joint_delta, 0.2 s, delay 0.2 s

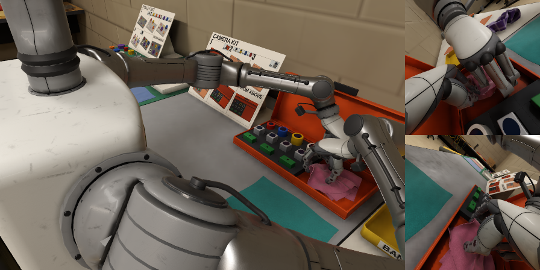R joints 54 38 -48 96 88 -66 -40, 647 -52 38, 7 9 -99, -6 99 8, 44, tips 14 21 134, 25 81 135, 7 81 135, -11 44 71. L joints 74 25 -67 67 99 -57 -39, 725 -39 34, 0 0 -100, -6 100 0, 0, tips 18 -48 133, 29 -59 137, 5 -38 127, -11 -47 60. Torso joints 622. Base. Camera 32 -382 585, 45 70 -56, 84 -54 0

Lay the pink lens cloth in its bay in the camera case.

R487505508512499514493499t500500500i500500500m500500500r500500500 L500500500500500500500501t504466480i490526488m500503498r500500500 B500500500
